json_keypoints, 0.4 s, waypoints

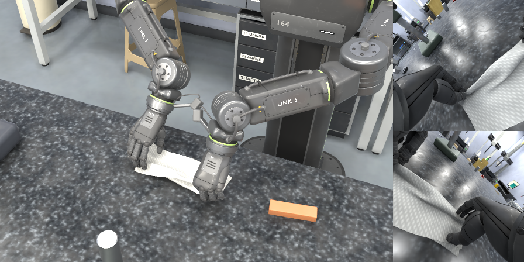R 575 -245 14, 5 -1 -100, 97 -22 5, 48, tips 13 11 104, 18 72 106, 4 73 105, -11 70 102, -23 74 92. L 632 -81 25, -17 3 -98, -97 15 18, 0, tips 13 -32 105, 18 -42 106, 4 -41 106, -11 -38 103, -23 -40 92. Camera 1239 143 836, -66 -27 -70, -38 93 0
{"right": {"points": [569.5, -244.3, 134.1, 542.0, -237.6, 12.5, 608.7, -252.8, 15.9], "thumb": [12.7, 11.4, 104.3], "index": [17.6, 72.4, 105.6], "middle": [3.6, 72.5, 105.4], "ring": [-10.8, 70.1, 102.5], "little": [-23.4, 74.3, 91.9]}, "left": {"points": [652.8, -84.9, 143.3, 622.2, -79.9, 26.9, 641.7, -82.9, 23.4], "thumb": [12.7, -31.7, 104.9], "index": [17.6, -42.5, 105.6], "middle": [4.2, -41.4, 105.6], "ring": [-10.5, -38.1, 102.6], "little": [-22.9, -39.9, 92.2]}}

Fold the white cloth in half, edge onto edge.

{"right": {"points": [569.2, -244.4, 130.9, 534.4, -236.2, 8.9, 616.0, -254.8, 13.1], "thumb": [12.7, -1.6, 103.8], "index": [17.6, 74.5, 105.4], "middle": [3.6, 73.8, 105.4], "ring": [-10.8, 74.5, 102.5], "little": [-23.3, 76.3, 91.6]}, "left": {"points": [653.3, -85.1, 142.9, 622.6, -80.0, 26.6, 642.0, -83.0, 23.1], "thumb": [15.5, -57.4, 93.1], "index": [16.1, -26.9, 98.5], "middle": [4.2, -33.8, 101.3], "little": [-22.8, -39.9, 92.2]}}
